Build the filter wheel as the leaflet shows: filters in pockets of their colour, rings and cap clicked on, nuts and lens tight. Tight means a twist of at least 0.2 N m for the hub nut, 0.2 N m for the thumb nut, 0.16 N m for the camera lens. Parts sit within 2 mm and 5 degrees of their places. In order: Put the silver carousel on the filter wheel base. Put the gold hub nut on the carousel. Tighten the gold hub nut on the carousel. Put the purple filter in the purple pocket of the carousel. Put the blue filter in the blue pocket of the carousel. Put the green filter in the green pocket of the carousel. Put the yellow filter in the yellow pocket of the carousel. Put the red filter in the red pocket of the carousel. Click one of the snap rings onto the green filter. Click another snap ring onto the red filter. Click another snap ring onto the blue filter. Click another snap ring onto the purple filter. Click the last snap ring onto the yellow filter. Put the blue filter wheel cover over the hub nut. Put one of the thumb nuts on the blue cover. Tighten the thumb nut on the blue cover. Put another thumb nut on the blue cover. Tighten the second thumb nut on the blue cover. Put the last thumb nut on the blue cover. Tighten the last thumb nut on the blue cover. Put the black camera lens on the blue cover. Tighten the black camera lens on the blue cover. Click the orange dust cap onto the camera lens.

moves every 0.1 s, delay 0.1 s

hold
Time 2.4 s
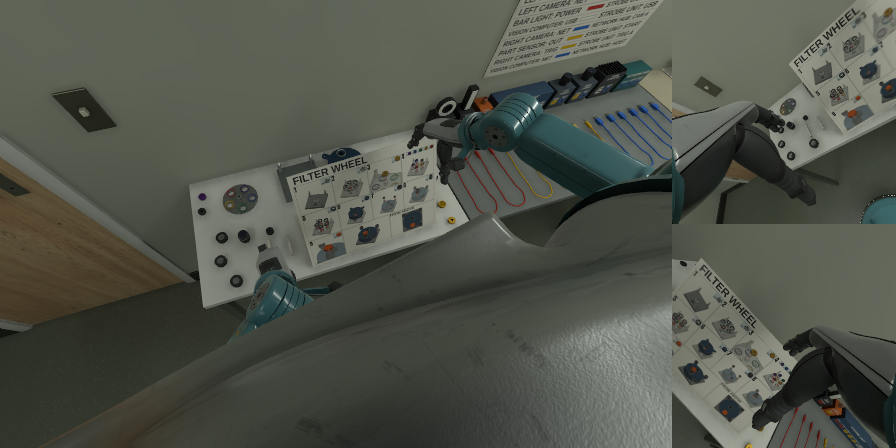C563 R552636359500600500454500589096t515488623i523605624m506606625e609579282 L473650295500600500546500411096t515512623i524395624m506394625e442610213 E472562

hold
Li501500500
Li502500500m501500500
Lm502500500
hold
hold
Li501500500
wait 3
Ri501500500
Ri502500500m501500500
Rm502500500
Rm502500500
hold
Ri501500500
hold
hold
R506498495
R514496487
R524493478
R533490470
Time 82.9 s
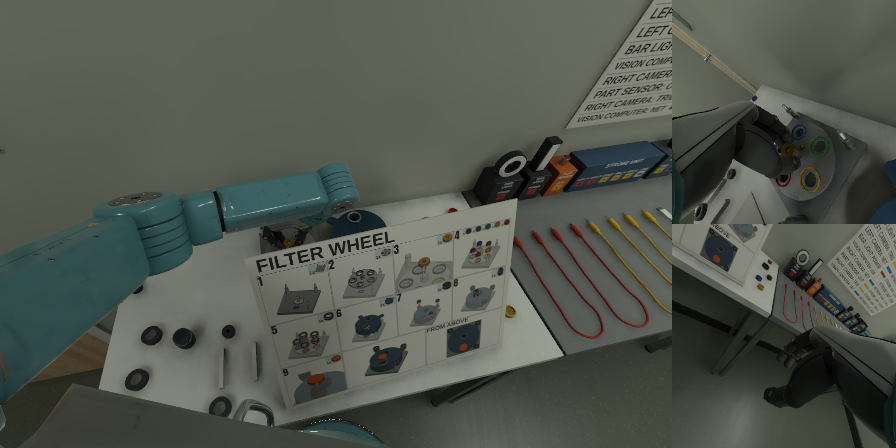C552 R618633230500600500519500598044t515517624i524576626m507577625e565581157 L474642346499600500599501486021t516471625i524436626m507435626e440578306 E510552

L500500500500539499500t500497499i500501499m500502499e469491502
L500500500499551500500t500492498i499502499m500503498
L500500500499557500500t501488496i499503498m499506497
L499500500500559500500t500487497i499504499e452480497
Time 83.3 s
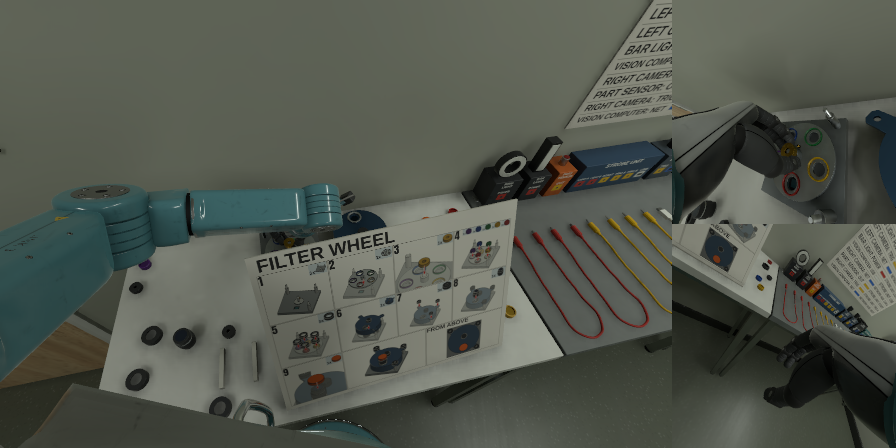C552 R618633230500600500519500598044t515517624i524576626m507577625e565581157 L474642346500600500577500436019t516471625i524438625m507437626e428574306 E510552

L499500500500559500500i499505499m500506498
L498500500499559500500m500506498e456475492
L498500501499558499500t498489497
L498500501499557499500e471472494
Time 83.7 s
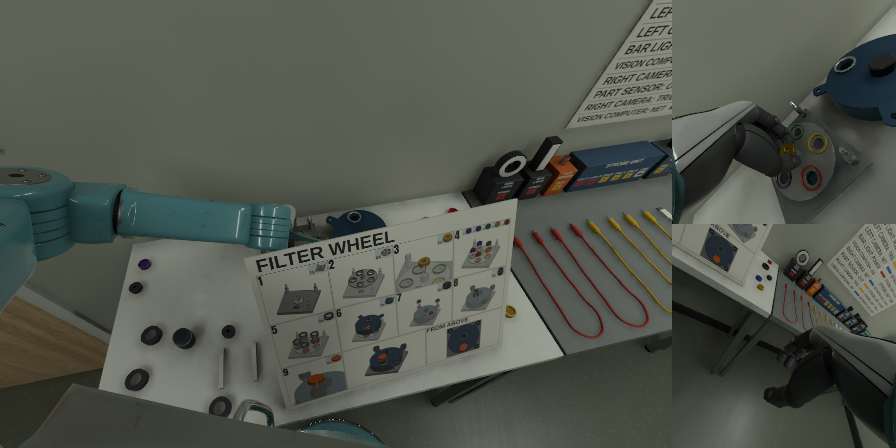C552 R618633230500600500519500598044t515517624i524576626m507577625e565581157 L474642346499600500500500400017t517470624i523438625m506437625e409565304 E510552

L498500501500551499500
L499501501500543499500
L499501501499537499500e513464516
L498499503500522500500
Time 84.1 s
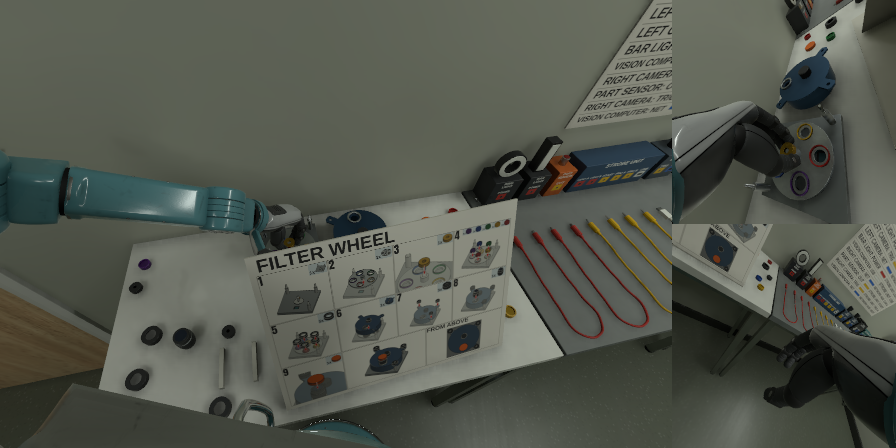C552 R618633230500600500519500598044t515517624i524576626m507577625e565581157 L474642345500600500431500428017t517469624i523438625m506437625e401554304 E510552

L498499504500507500500
hold
hold
L499499503500498500500t498492498i500503499m500505498
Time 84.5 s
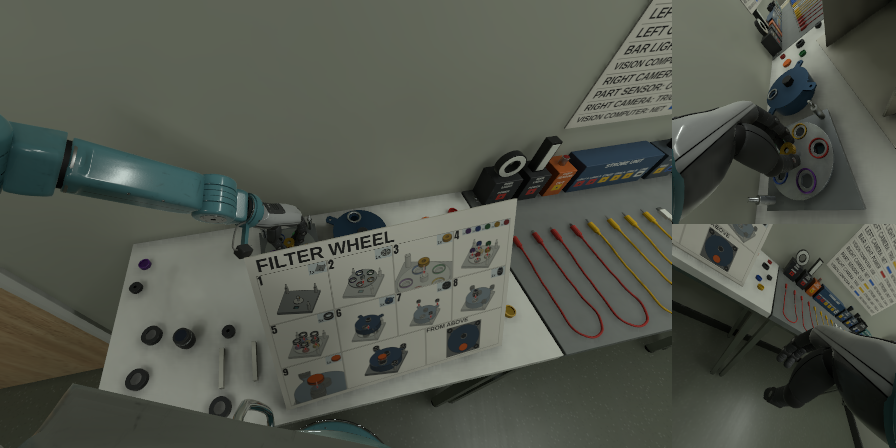C552 R618633230500600500519500598044t515517624i524576626m507577625e565581157 L474642345500600500418500443017t517469624i523438625m506436625e405547308 E510552

L499499502500495500500t499497499i500501499m500502499
L500500502500487501500t500501500i500499500m500499500
L500500502500478501500m500499500
L499500502501462501500t500502500i500498500m500498500e493532487
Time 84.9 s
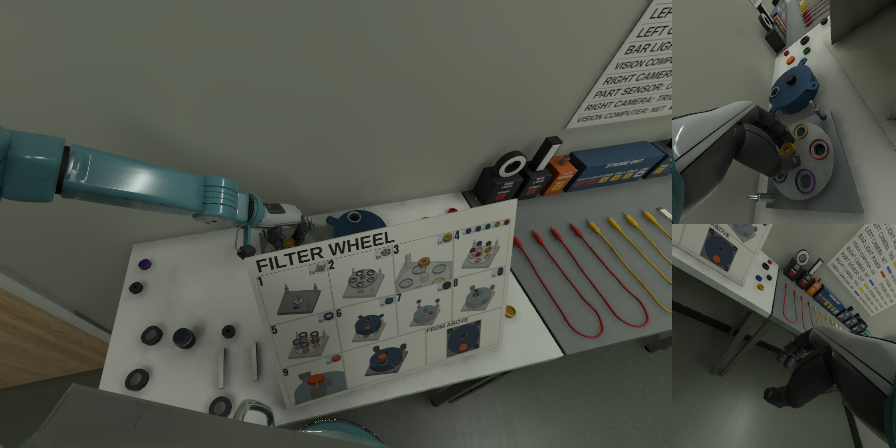C552 R618633230500600500519500598044t515517624i524576626m507577625e565581157 L474642345500600499423499437019t516470624i524438625m506436626e403550306 E510552

L499500501501448500500t500502500i500498500m500498500
L500499501502441500500t500504500i499496500m500496500e519532500
L500499501501439500500m500497500
L501499501501439500500t500502500i499497500e542525509
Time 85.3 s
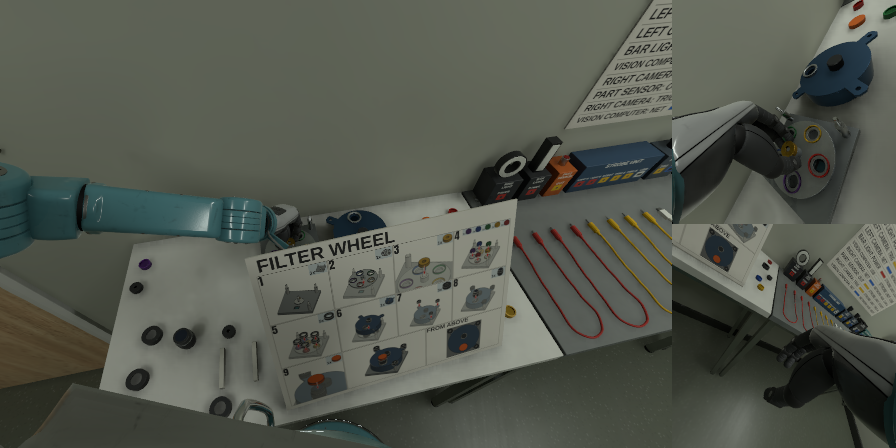C552 R618633230500600500519500598044t515517624i524576626m507577625e565581157 L474642346500600499480499402024t516473624i524434625m506433626e404564303 E510552

L501500500501439501500i500499500
L501500500501440501500t499500500e551522506
L501501500500440501500i501500500
L502500500500440501500
